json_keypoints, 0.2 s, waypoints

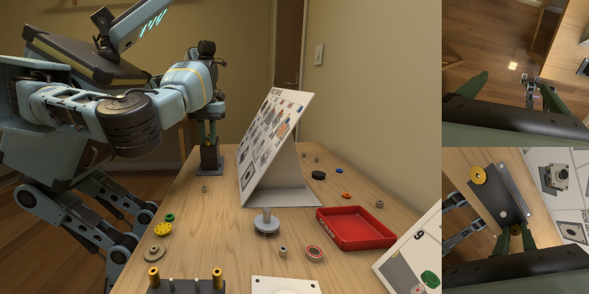R 486 -113 114, -1 1 -100, 95 -31 -1, 23. L 448 363 248, 0 0 -100, 0 -100 0, 110. Base. Camera 570 -757 297, -6 95 -30, 100 5 -5
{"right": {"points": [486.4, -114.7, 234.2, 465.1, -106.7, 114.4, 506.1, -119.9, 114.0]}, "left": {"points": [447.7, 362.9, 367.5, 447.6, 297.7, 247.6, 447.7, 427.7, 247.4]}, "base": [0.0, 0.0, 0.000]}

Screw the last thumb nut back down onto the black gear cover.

{"right": {"points": [485.7, -114.9, 234.2, 470.1, -101.6, 114.4, 500.7, -125.0, 114.0]}, "left": {"points": [447.7, 362.9, 367.6, 447.5, 297.7, 247.6, 447.6, 427.7, 247.5]}, "base": [0.0, 0.0, -0.001]}
